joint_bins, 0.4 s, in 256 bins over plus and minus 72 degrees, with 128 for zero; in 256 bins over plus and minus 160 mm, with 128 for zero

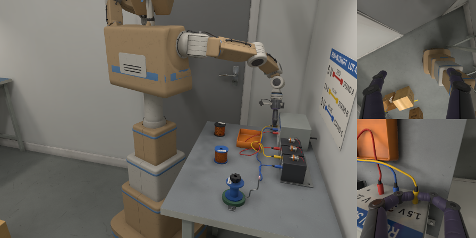R joints 82 36 -130 41 -71 22 77, 362 -532 37, -27 -15 -95, 88 36 -31, 4, tips 0 -12 129, 0 9 130. L joints -22 145 21 114 -55 39 -122, 341 379 322, 0 0 -100, 0 -100 0, 126, tips 0 75 146, 0 -74 147. Torso joints 606. Base. Camera -895 -941 604, 70 60 -39, 65 -76 -1

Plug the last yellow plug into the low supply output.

130 132 134 139 126 120 133 0 128 117 135 128 143 140 128 128 128 128 128 128 128 255 128 128 128 128 128 128 128 128 128 128
